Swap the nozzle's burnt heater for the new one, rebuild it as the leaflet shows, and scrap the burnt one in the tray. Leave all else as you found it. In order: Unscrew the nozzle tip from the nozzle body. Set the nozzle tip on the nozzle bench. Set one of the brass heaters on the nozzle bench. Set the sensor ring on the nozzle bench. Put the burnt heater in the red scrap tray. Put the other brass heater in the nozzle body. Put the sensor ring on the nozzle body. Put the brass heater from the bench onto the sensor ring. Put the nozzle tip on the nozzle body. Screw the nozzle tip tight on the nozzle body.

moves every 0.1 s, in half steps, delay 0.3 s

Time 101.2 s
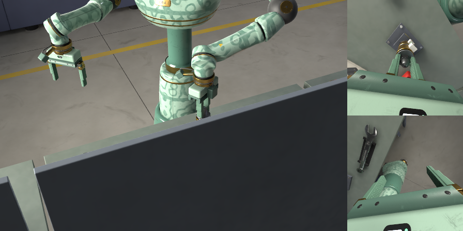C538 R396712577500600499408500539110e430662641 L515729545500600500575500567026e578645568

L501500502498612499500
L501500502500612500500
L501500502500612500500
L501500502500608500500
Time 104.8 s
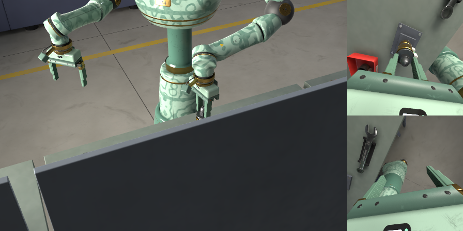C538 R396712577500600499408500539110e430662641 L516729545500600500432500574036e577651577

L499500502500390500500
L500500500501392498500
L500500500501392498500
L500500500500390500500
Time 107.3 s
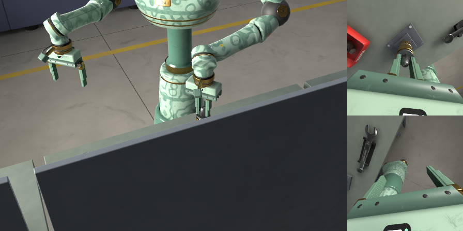C538 R396712577500600499408500539110e430662641 L515729545500600500424500565023e576652578

L503500503500610500500
L503500503500612500500
L503500503500612500500
L504500501499612502500
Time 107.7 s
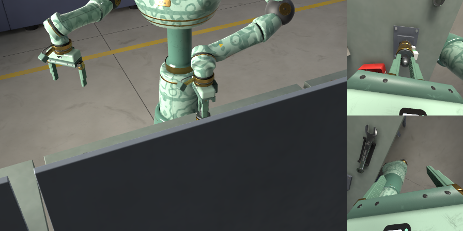C538 R396712577500600499408500539110e430662641 L515729545500600500484500599023e577649574

L504500501499610502500
L502500501500610500500
L502500501500612500500
L502500501500612500500
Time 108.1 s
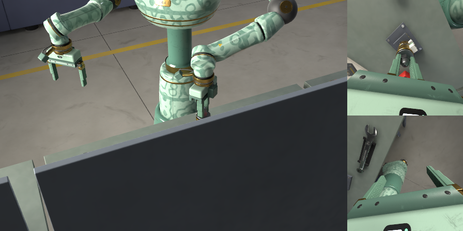C538 R396712577500600499408500539110e430662641 L515729545500600500560500580023e577646568

L502500501500612500500
L502500501499612502500
L502500501499612502500
L502500501499610502500
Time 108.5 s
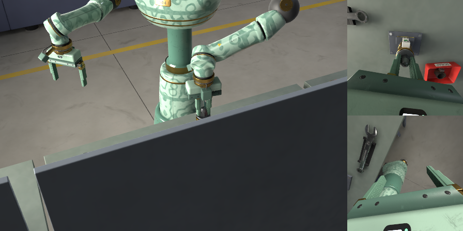C538 R396712577500600499408500539110e431662641 L515729545500600500600500502023e577642563

L502500501500610500500
L500500500500610500500
L500500500499584502500
L499500502499540502500
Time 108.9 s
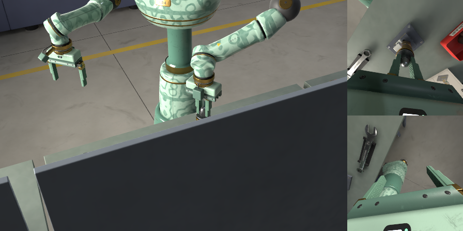C538 R396712577500600499408500539110e431662641 L516729545500600500571500429023e577638559

L499500502500510500500
hold
hold
L499500502500500500513
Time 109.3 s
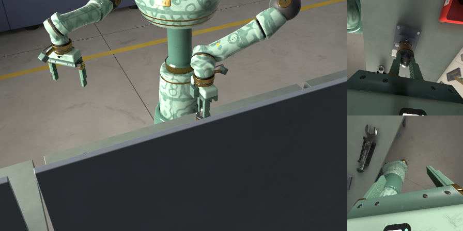C538 R396712577500600499408500539110e431662641 L516729545500600500540500408023e576637557

hold
hold
L500498500499472502500
L500498500499428502500
L500500500500400500500
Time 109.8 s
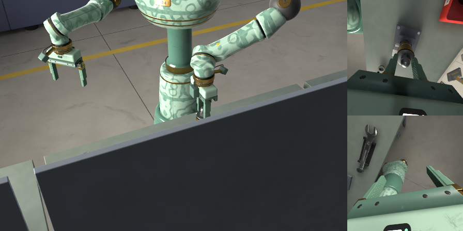C538 R396712577500600499408500539110e431662641 L516729546500600500540500408036e576637557

L500500500500390500500
L500500500500388500500
L500498500500388500500
L500498500500390500500
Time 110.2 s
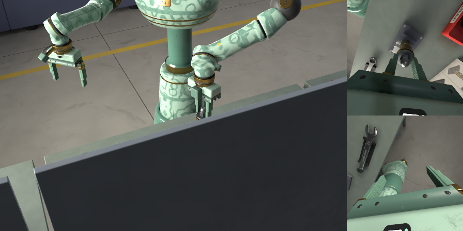C538 R396712577500600499408500539110e430662641 L516729545500600500574500433036e577639559

L502500501500390500500
L500500500500388500500
L500500500500388500500
L499500502500390500500
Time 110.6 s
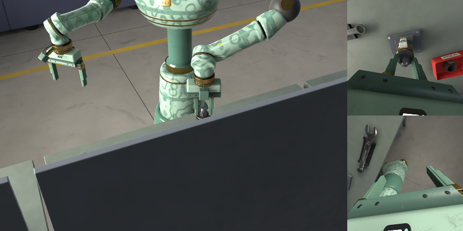C538 R396712577500600499408500539110e430662641 L516729545500600500600500507036e578642563

L499500502500390500500
L500500500500390500500
L500500500500388500500
L500500500502388501500
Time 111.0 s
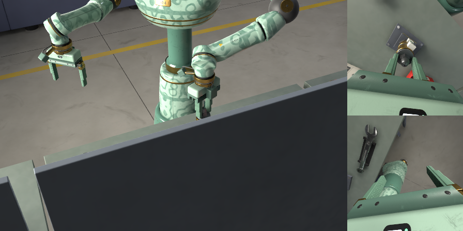C538 R396712577500600499408500539110e430662641 L516729545500600500564500577036e578645567

L500498500500390500500
L500498500500390500500
L499500502500388500500
L501500502500388500500
